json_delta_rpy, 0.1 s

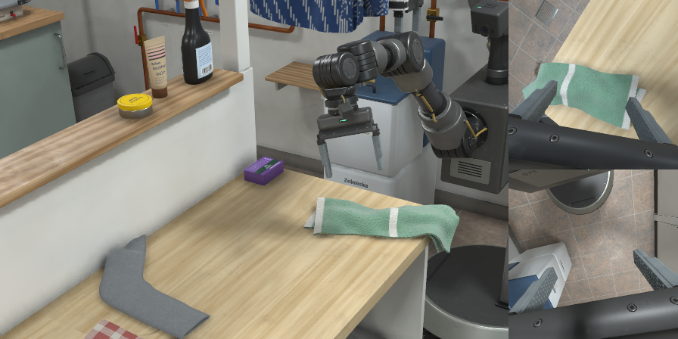R 312 50 207, 0 0 -100, 0 100 0, 110. L 79 822 147, -30 14 -95, 89 39 -22, 99. Camera -604 2133 879, 52 -73 -44, -82 -57 -4

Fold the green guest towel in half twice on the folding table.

{"left": {"position": {"x": 3.3, "y": 8.8, "z": -17.9}, "rotation": {"roll": 1.0, "pitch": -1.7, "yaw": 1.3}, "grip": 0.61}}
